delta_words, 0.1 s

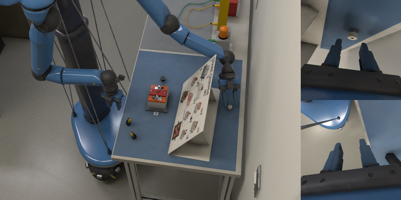R -273 1647 1126, 0 100 0, 94 0 -35, 38. L 296 1640 1111, 6 70 -72, 100 0 9, 40. Base. Camera 1682, -5 82 57, 100 6 0

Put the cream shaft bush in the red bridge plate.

L down 1 tipaway 0
